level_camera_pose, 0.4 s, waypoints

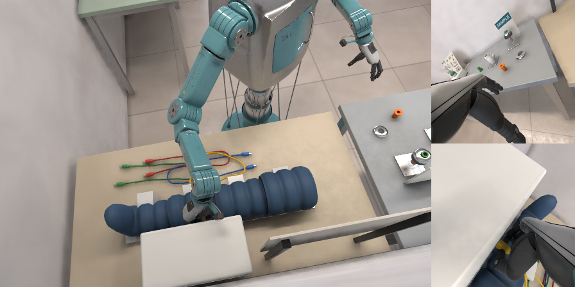R -98 933 177, 37 92 -10, -91 34 -24, 4, tips 17 33 106, 18 59 108, 6 45 63. L 574 995 822, 0 100 0, -70 0 71, 96, tips 15 12 123, 21 -106 124, 4 -106 125. Base. Camera 1928, -6 90 44, 100 7 0
R476733294537592490409534476004t500500500i500500500m500500500 L644749455500600500430500571096t500500500i500500500m500500500 B500500500

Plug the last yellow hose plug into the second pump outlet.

R476733293537593491409534476000t503516492i504483490m500500501
